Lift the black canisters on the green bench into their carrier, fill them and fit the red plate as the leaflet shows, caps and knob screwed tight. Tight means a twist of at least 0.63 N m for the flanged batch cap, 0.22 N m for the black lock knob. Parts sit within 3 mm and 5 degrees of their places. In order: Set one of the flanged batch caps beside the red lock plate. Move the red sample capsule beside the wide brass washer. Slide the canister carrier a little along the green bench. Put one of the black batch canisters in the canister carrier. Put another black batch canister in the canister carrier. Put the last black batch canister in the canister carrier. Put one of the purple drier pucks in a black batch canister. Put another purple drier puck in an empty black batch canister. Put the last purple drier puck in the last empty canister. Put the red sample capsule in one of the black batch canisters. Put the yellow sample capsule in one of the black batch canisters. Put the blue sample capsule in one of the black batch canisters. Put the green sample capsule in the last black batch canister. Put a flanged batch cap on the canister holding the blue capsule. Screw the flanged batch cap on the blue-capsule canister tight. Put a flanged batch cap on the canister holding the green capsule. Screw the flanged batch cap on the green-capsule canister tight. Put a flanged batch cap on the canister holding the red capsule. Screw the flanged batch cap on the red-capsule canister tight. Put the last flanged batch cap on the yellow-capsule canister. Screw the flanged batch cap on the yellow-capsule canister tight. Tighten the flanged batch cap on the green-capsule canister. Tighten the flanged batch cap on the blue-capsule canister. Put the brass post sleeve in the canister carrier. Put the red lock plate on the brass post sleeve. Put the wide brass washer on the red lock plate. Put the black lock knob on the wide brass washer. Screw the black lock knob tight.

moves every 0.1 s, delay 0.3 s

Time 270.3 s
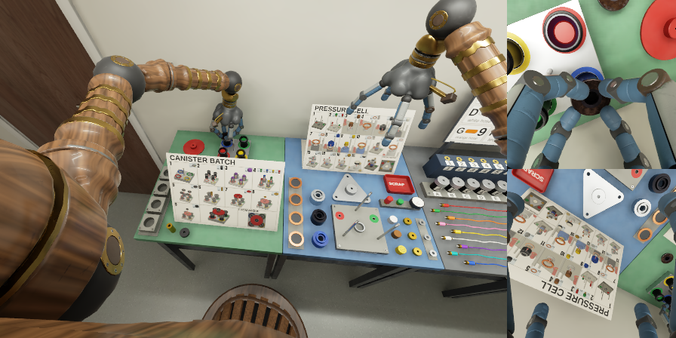C555 R605621386500600500405500531195t500390679i609500679m500609679r391500679e640591298 L466695439482598497405482473039t500526676i520502672m501468677r471502674e417578371

L488526496498514500500e501511499
L488526496498509501500
L488526496497508501500
L488526497497508501500
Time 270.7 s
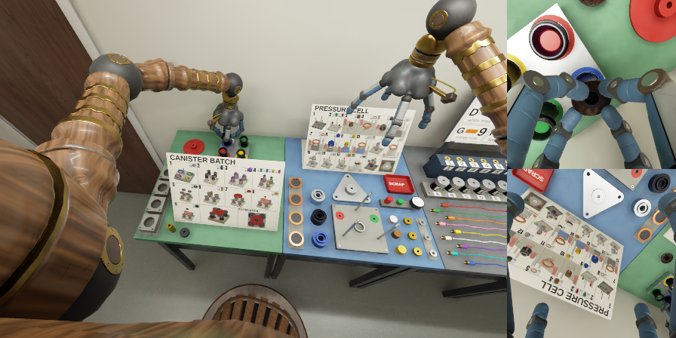C555 R605620386500600500405500531195t500390679i609500679m500609679r391500679e639591298 L466695439482598502402482496039t500526676i520502671m500468677r471503674e416576371

L488526497498507501500
L487526497498507500500
L487526497497508500500
L488526497497508501500
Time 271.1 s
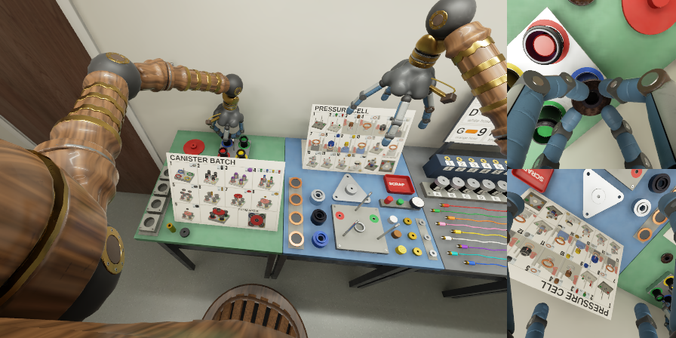C555 R605621386500600500405500531195t500390679i609500679m500609679r391500679e639591298 L466695439481598503402481504039t500526676i520502671m500468677r471503674e415576371

L488526497498507501500
L488526497498507501500
L488526498498508501500
L488526498498508501500
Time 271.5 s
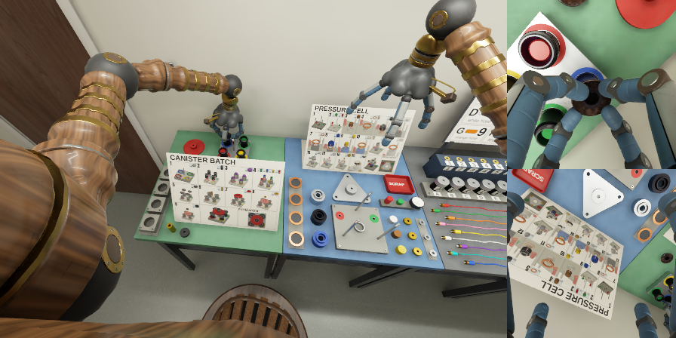C555 R605620386500600500405500531195t500390679i609500679m500609679r391500679e639591298 L466695439482598505402482513039t500526676i520502671m499467677r471503674e414576371

L488526498498508501500
L488526498497508502500
L488526498497508502500e506513500
L488526498498508501500e504512500
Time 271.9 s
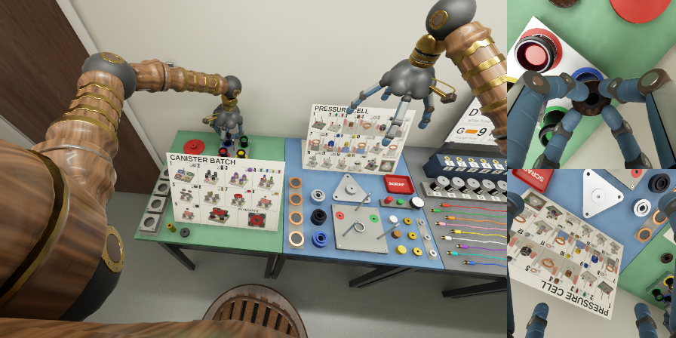C555 R605620386500600500405500531195t500390679i609500679m500609679r391500679e639591298 L466695439483598507404482521039t500526676i520502671m499467677r471503675e413576371

L488526498498508501500
L488526499498509501500
L488526499498512502500
L488526499498517502500
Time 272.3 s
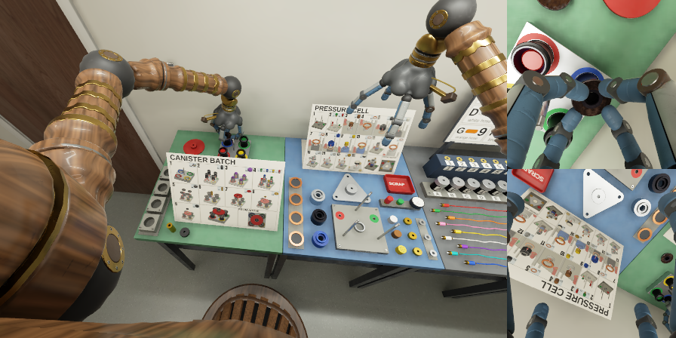C555 R605620386500600500405500531195t500390679i609500679m500609679r391500679e639590298 L466695439483598508407482531039t500526676i520502671m499467677r471503674e412574371

L488526500498519501500
L488526500498518501500e500513499
L488526500498514502500e505512501
L488526501498510502500
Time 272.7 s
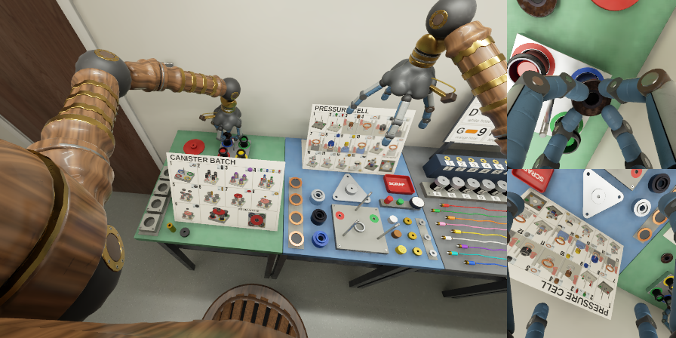C555 R605620386500600500405500531195t500390679i609500679m500609679r391500679e639590299 L466695440485598512415481549039t500526676i520502671m499467677r471503674e410574370

L489526501498508502500
L489526501498507502500
L489526500498507502500
L490523495497507501500t500486493i497499500r522497491
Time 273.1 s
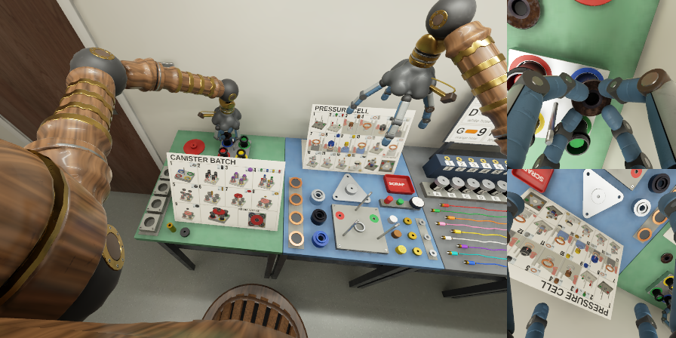C555 R605620387500600500405500531195t500390679i609500679m500609679r391500679e640591299 L466695440487598514424481562039t500525676i518502670m499467677r472504674e409573370

hold
L490523495
hold
hold
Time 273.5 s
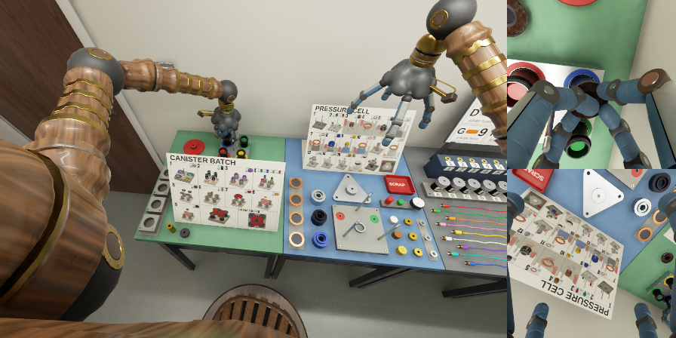C555 R605620386500600500405500531195t500390679i609500679m500609679r391500679e640590297 L465696440488598517428480567037t500523673i502500664m499466677r477504671e408572369

L494516495496495501500
L497510494496488501500
L500503494496485501500
L502498493496485500500t500489494m498524488r513497494e513504504
